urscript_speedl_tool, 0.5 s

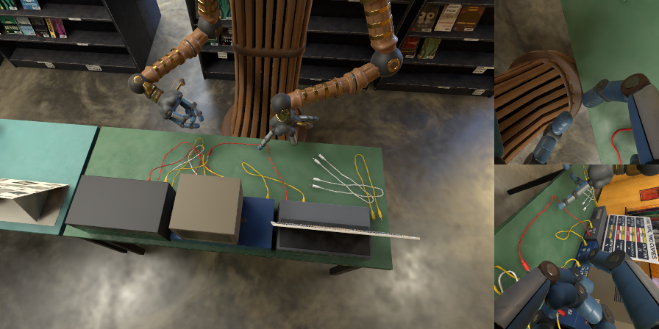R -239 1071 693, 82 40 -40, -18 -49 -85, 0, tips 0 17 152, 18 0 179, 0 -24 111, -18 0 179. L 160 1216 706, 19 98 9, 41 0 -91, 26, tips 0 23 163, 146 0 158, 0 -22 163, -146 0 158. Base. Camera 2061, -2 91 41, 100 3 0

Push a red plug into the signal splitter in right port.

speedl(in_tool([0.001, 0.000, 0.000, 0.00, 0.00, 0.00]), a=5) # right
rq_move(255) # right
set_thumb([0.000, -0.002, 0.003]) # right
set_index([0.000, 0.000, 0.000]) # right
set_middle([0.000, 0.000, 0.000]) # right
set_ring([0.000, 0.000, 0.000]) # right
speedl(in_tool([0.000, 0.002, 0.034, 0.00, 0.00, 0.00]), a=5) # left
rq_move(221) # left
set_thumb([0.000, 0.000, 0.000]) # left
set_index([0.000, 0.000, 0.000]) # left
set_middle([0.000, 0.000, 0.000]) # left
set_ring([-0.004, 0.000, -0.005]) # left
set_base([0.000, 0.000, 0.000])
